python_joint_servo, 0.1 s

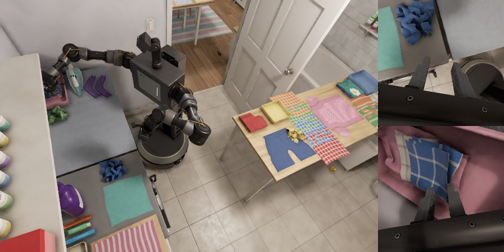R joints 107 49 -128 68 -80 -12 109, 549 -653 909, 0 -54 -84, 1 84 -54, 22. L joints 115 53 -86 134 -73 8 122, 466 219 1072, 36 -35 -87, -80 -59 -9, 38. Torso joints 681. Base. Camera 868 800 2238, -49 -28 -83, -61 78 9
right.servo_j([1.859, 0.858, -2.242, 1.194, -1.396, -0.205, 1.901])
right.gripper.move(0.022)
left.servo_j([2.006, 0.919, -1.503, 2.331, -1.268, 0.143, 2.134])
left.gripper.move(0.038)
torso.move(0.681)
base.move(0.000, 0.000, 0.000)

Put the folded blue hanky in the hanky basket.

right.servo_j([1.902, 0.874, -2.215, 1.233, -1.443, -0.195, 1.942])
left.servo_j([2.007, 0.918, -1.503, 2.332, -1.269, 0.143, 2.136])
